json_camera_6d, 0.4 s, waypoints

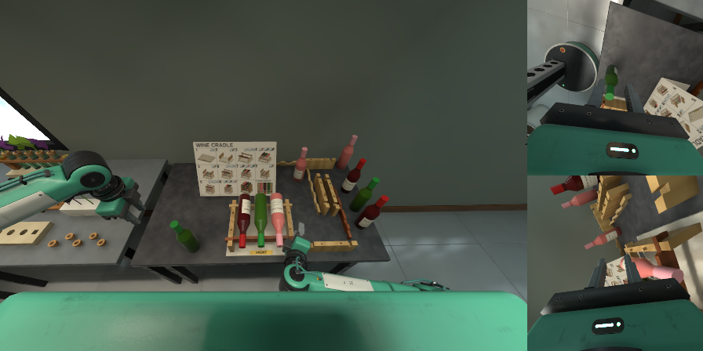R 132 203 655, 25 -42 88, -28 83 47, 33. L -398 123 558, 0 65 76, -10 -76 65, 37. Base. Head 0 49. Camera 827, 0 -65 -76
{"right": {"position": [0.132, 0.203, 0.655], "rotation": [0.926, 0.366, -0.087, -0.284, 0.833, 0.475], "gripper": 0.033}, "left": {"position": [-0.398, 0.123, 0.558], "rotation": [-0.995, 0.079, -0.065, -0.103, -0.756, 0.647], "gripper": 0.037}, "base": [0.000, 0.000, 0.000], "head": [-0.001, 0.860]}

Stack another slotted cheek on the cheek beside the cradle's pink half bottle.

{"right": {"position": [0.192, 0.160, 0.714], "rotation": [0.726, 0.662, -0.187, -0.612, 0.746, 0.262], "gripper": 0.034}, "left": {"position": [-0.398, 0.123, 0.557], "rotation": [-0.995, 0.079, -0.065, -0.103, -0.756, 0.647], "gripper": 0.037}, "base": [0.000, 0.000, 0.000], "head": [0.001, 0.862]}
